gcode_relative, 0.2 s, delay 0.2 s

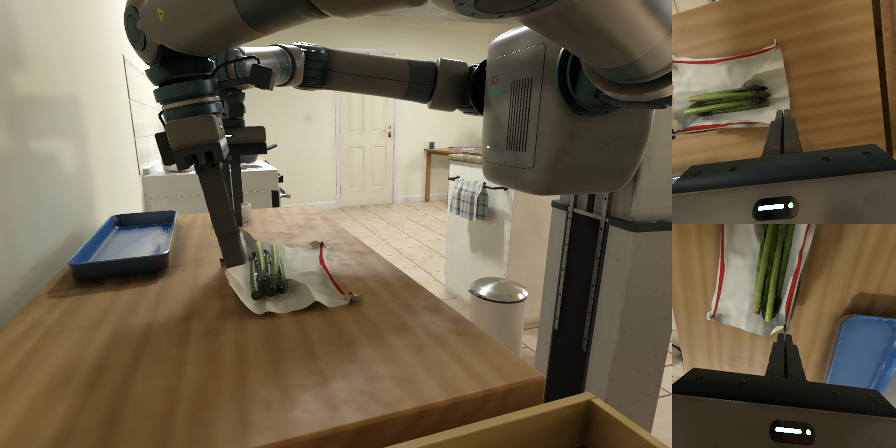R 650 19 68, -1 0 -100, 98 17 -1, 2. L 617 264 81, -17 -3 -98, -11 99 -1, 1. Base. Camera 539 742 235, -10 -96 -24, -99 11 -2

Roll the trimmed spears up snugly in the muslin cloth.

T1 G91 G1 X10.0 Y1.4 Z-8.3 A0.1 B-0.2 C-0.4 S2.9
T2 G91 G1 X9.4 Y2.5 Z-9.0 A-0.4 B1.2 C0.0 S2.7
